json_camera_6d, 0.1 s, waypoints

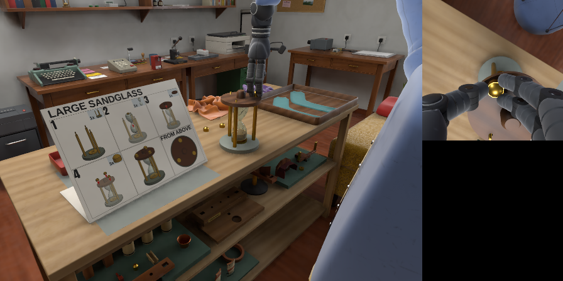R 163 -180 1001, 0 90 43, -35 41 -84, 11, tips 0 -17 176, 15 17 178, -15 17 178. Base. Camera 493, -1 -90 -44
{"arm": {"position": [0.163, -0.180, 1.001], "rotation": [0.935, 0.150, -0.321, -0.355, 0.406, -0.842], "gripper": 0.011, "thumb": [0.000, -0.017, 0.176], "index": [0.015, 0.017, 0.178], "middle": [-0.015, 0.017, 0.178]}, "base": [0.000, 0.000, 0.000]}

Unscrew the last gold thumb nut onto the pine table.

{"arm": {"position": [0.162, -0.180, 1.000], "rotation": [0.972, -0.108, 0.209, 0.236, 0.422, -0.875], "gripper": 0.000, "thumb": [0.000, -0.007, 0.172], "index": [0.015, 0.011, 0.175], "middle": [-0.015, 0.009, 0.175]}, "base": [0.000, 0.000, 0.000]}
